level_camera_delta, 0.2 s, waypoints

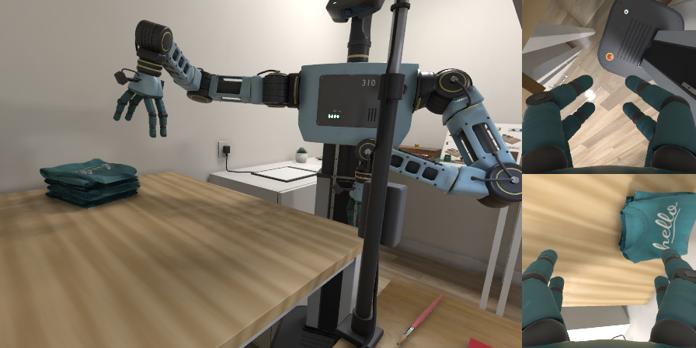R -323 39 782, -25 96 11, -87 -28 40, 112, tips 19 -66 131, 19 66 131, -19 66 131, -19 -66 131. L 295 307 767, 0 100 0, -2 0 100, 35, tips 19 26 131, 19 -26 131, -19 -25 131, -19 25 131. Base. Camera 1114, 1 21 98, 100 -4 0

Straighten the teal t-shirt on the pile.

R537503491502500502500i500500500m500500500r500500500 L500500500500500500499t500500500i500500500m500500500r500500500 B500500500
